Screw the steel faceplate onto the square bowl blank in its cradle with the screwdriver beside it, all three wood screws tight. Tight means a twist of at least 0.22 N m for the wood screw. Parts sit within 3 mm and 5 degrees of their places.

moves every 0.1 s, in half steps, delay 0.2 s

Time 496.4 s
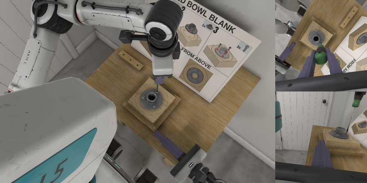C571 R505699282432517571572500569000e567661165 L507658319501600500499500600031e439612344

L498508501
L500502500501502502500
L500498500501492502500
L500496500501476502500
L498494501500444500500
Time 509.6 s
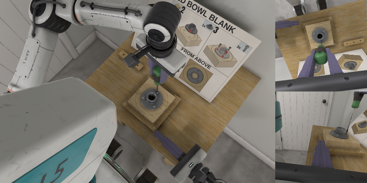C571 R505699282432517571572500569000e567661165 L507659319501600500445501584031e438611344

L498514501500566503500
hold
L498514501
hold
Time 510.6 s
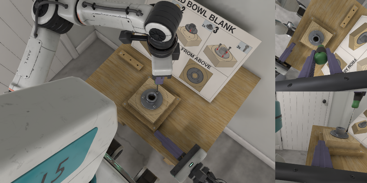C571 R505699282432517571572500569000e567661165 L507659319501600500497500600031e439612345

L497498502500414503500e495480493
L498500501501400502500
L497500500501398502500e491478491
L498502501501398502500
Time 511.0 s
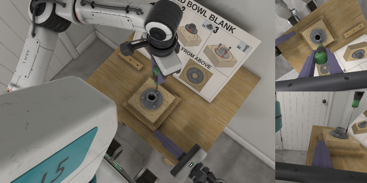C571 R505699282432517571572500569000e567661165 L507658320501600500442501582031e438609344

L498502501498398501500e494480492
L498502501498398501500
L497500500501400502500e495478489
L497500500501400502500
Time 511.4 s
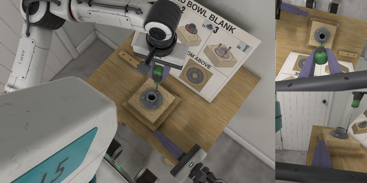C571 R505699282432517571572500569000e567661165 L507658320501600500401501517031e436605342

L497500500498398501500e493476487
L500500500498398501500
L502500499501398502500e498476484
L502502499501398502500
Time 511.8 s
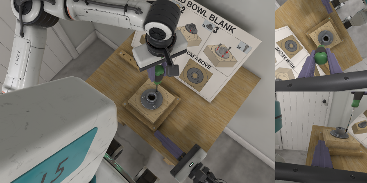C571 R505699282432517571572500569000e567661165 L506658320500600500418500443031e434599340

L500502500500398500500e493476483
L499502498500398500500
L500502497500400500500e494474482
L500500497500400500500
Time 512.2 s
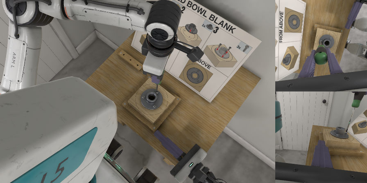C571 R505699282432517571572500569000e567661165 L506658320500600500483500402031e433594336

L499500498500398500500e496474478
L500500500500398500500
L502500499500398500500e499474474
L502498499500398500500
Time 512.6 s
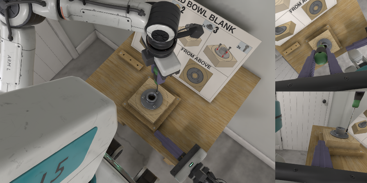C571 R505699282432517571572500569000e567661165 L506659319500600500557500418031e432589331

L500498500500398500500e500488486
L501500502500398500500e500500497
L501502502500406500500
L501502502500442500500
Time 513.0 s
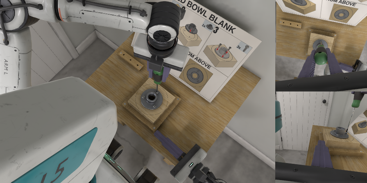C571 R505699282432517571572500569000e567661165 L507658319500600500598500482031e432586328

hold
L500500500
hold
hold
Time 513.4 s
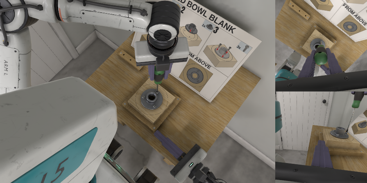C571 R505699282432517571572500569000e567661165 L507659319500600500600500507031e432585327

L498502501
hold
L498506501
L497510500
L498512501
L498516501501506502500
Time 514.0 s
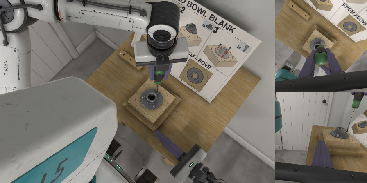C571 R505699282432517571572500569000e567661165 L507659319500600500600500507031e432585327

L498516501501544502500
L497516502501584502500
L498516504500604503500
L500516503500610503500e507532530
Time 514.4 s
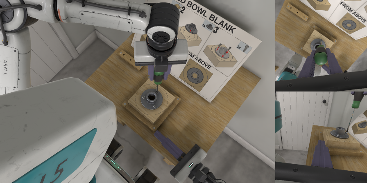C571 R505699282432517571572500569000e567661165 L507659319501600501599499486031e432588330

L498516501500610503500e506528523
L497516500501610502500e505530524
L497516500500610500500e505530524
L498516501498610501500e506532523
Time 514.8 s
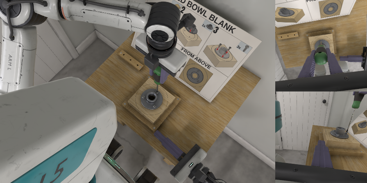C571 R505699282432517571572500569000e567661165 L507659319500600501560500420031e433593335

L500516500500610503500e510532520
L500516500500610503500e510532520
L498516501500610503500e508532519
L498516501500610503500e508532519
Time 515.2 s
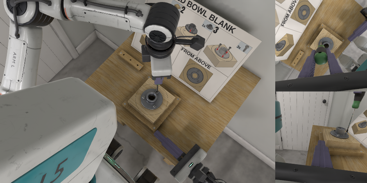C571 R505699282432517571572500569000e567661165 L507659320501600501484501401031e434599339

L498516501500610503500e509530516
L498516501500610503500e508528514
L498516501500610503500e509530513
L498516501500610503500e511528512
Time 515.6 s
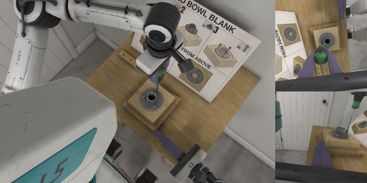C571 R505699282432517571572500569000e567661165 L507659320501600501424501435031e435603341

L497516500500610503500e510526510
L497516500500612503500e511526509
L499516498501612504500e513528508
L499516498501610504500e512524506
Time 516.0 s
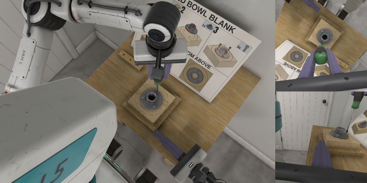C571 R505699282432517571572500569000e567661165 L507659320502600500402502518031e437609344

L497516500501610504500e510526507
L497516500500610503500e502510503
L497516500500610503500e501504502
L497516500501602504500e507514503
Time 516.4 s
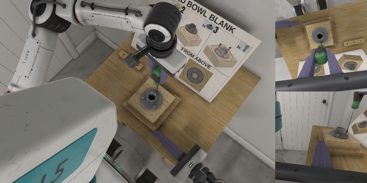C571 R505699282432517571572500569000e567661165 L507659319501600500437501578031e438612345

L498516501501566504500e507514503
L498516501
hold
L497516500501506502500
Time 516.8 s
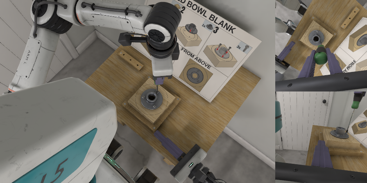C571 R505699282432517571572500569000e567661165 L507659319501600500498500600031e439612345

hold
hold
L497510502
L497504502500502503500
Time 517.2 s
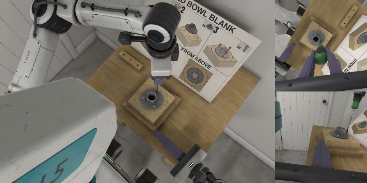C571 R505699282432517571572500569000e567661165 L507659319502600500499500600031e438612345

L497500502501492504500
L497496502501476504500
L496494501501444504500
L496496501501412502500e495478493
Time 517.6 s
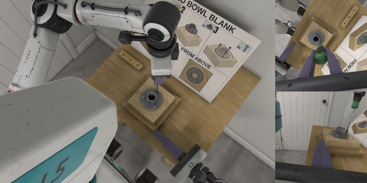C571 R505699282432517571572500569000e567661165 L507659320501600499494501600031e438612345

L498500501501400502500
L501500502500398500500e490478493
L503500500500398500500
L500500500500398500500
